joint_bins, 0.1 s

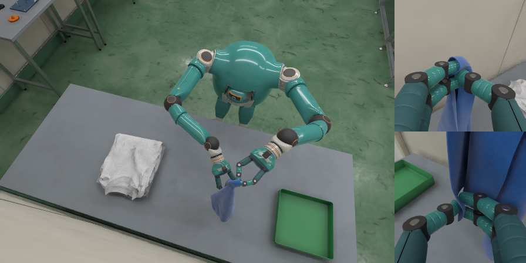R joints 103 41 -68 81 -131 35 -49, 722 72 194, 69 58 -42, 64 -77 0, 0, tips 0 -5 144, 12 6 145, -12 7 146. L joints 112 56 -48 77 -109 41 -72, 750 70 471, 81 -56 -17, -57 -82 0, 0, tips 0 1 142, 12 -4 145, -12 -1 144. Torso joints 404. Base. Camera 992 -12 1218, -45 -13 -88, -29 96 1

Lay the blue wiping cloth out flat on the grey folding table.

129 130 127 129 131 128 125 0 128 128 128 128 128 128 128 128 128 129 128 128 126 131 129 123 0 128 128 128 128 128 128 128 128 128 128 128 128 128
